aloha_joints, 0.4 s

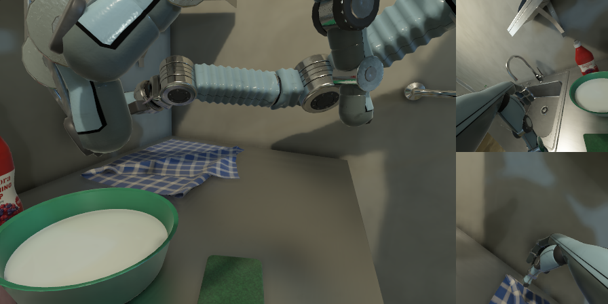R joints 18 46 1 72 -2 -48 55, 572 -605 990, 16 -17 -97, 67 -70 23, 35, tips 16 63 127, 25 114 128, 6 115 127, -11 116 122, -28 118 106. L joints 57 11 -46 112 9 -113 64, 492 -83 1143, 0 0 -100, -100 0 0, 108, tips 16 -23 126, 25 -155 127, 7 -155 127, -11 -156 122, -28 -156 103. Torso joints 531. Camera 559 24 1157, -42 -86 -30, -90 43 5
[1.000, 0.187, -0.809, 1.950, 0.152, -1.967, 1.115, 1.00, 0.016, -0.023, 0.126, 0.025, -0.155, 0.127, 0.007, -0.155, 0.127, -0.011, -0.156, 0.122, -0.028, -0.156, 0.103, 0.310, 0.801, 0.015, 1.250, -0.036, -0.841, 0.962, 0.32, 0.016, 0.063, 0.127, 0.025, 0.114, 0.128, 0.006, 0.115, 0.127, -0.011, 0.116, 0.122, -0.028, 0.118, 0.106, 0.531]

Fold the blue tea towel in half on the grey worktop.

[0.999, 0.187, -0.810, 1.950, 0.152, -1.965, 1.115, 1.00, 0.016, -0.023, 0.126, 0.025, -0.155, 0.127, 0.007, -0.155, 0.127, -0.011, -0.156, 0.122, -0.028, -0.156, 0.103, 0.084, 0.814, 0.115, 1.654, -0.010, -1.208, 1.046, 0.32, 0.016, 0.063, 0.127, 0.025, 0.115, 0.128, 0.006, 0.115, 0.127, -0.011, 0.116, 0.122, -0.028, 0.117, 0.106, 0.532]
